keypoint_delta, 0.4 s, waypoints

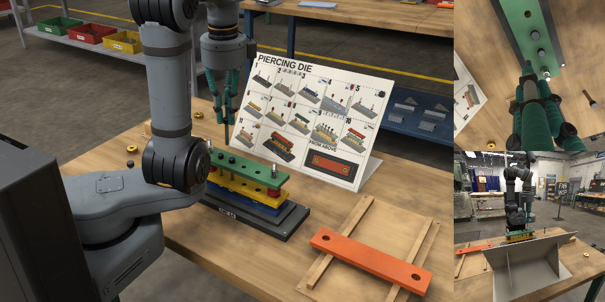R -16 462 893, 0 100 2, -27 2 -96, 17. Base. Camera 686, -2 53 85, 100 3 0

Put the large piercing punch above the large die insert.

R539506436499501492503500507
